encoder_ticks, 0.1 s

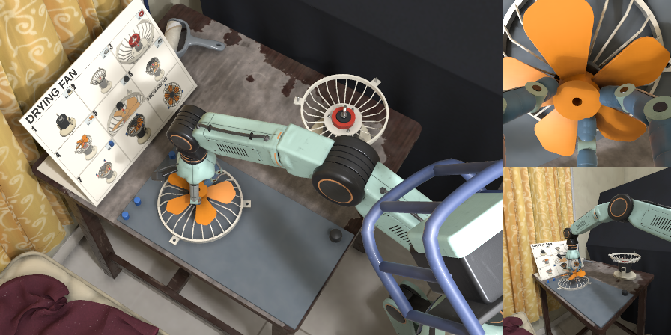R joints -14 45 55 -3 69 69, 611 152 86, 0 0 -100, 58 -81 0, 34, tips 0 -37 147, 17 10 146, -16 9 146. Torso joints 155. Base. Camera -31 670 1664, 32 -35 -88, -76 -65 -2
1892,2561,2677,2017,2831,2833,34,0,-37,147,17,10,146,-16,9,146,155,0,0,2048

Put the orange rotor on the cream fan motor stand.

1892,2562,2677,2017,2832,2833,18,0,-22,142,0,1,137,0,0,137,155,0,0,2048
